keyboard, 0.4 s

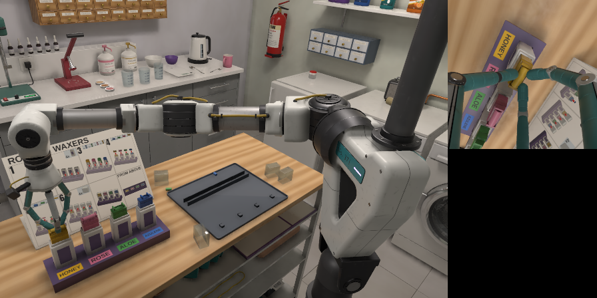R -417 645 661, 0 100 1, -61 -1 79, 13, tips 0 -13 198, 11 7 197, -11 7 198. Base. Camera 811, 3 49 87, 100 -6 0

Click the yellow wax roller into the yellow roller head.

> r2 w1 x13 thumb 0 -5 2 index 7 4 3 middle -7 4 3
